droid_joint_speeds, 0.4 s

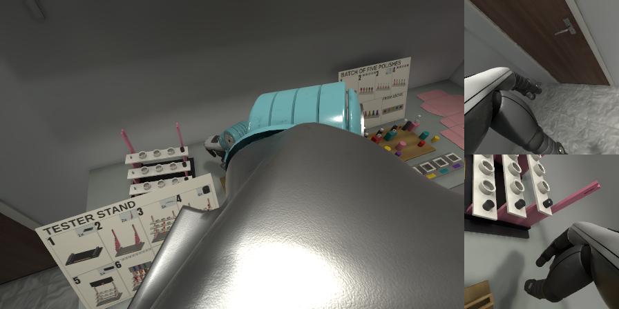R joints -20 15 39 104 26 -56 -21, 265 -550 123, -6 -20 -98, 96 -28 0, 14, tips 15 26 124, 15 67 126, 7 43 74. L joints 75 43 -36 119 61 -115 51, 443 235 552, 0 0 -100, -100 0 0, 96, tips 15 12 123, 21 -106 124, 4 -106 125. Torso joints 496. Base. Head -71 50. Camera 47 -73 749, 21 -61 -76, -95 -32 0

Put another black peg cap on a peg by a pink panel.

[-0.07, -0.25, 0.02, 0.00, -0.58, 0.11, 0.71, 0.85, 0.000, 0.000, 0.000, 0.000, 0.000, 0.000, 0.000, 0.000, 0.000, 0.00, 0.00, 0.00, 0.00, 0.00, 0.00, 0.00, 0.00, 0.000, 0.000, 0.000, 0.000, 0.000, 0.000, 0.000, 0.000, 0.000, 0.000, 0.000, 0.000, 0.000, 0.00, 0.00]
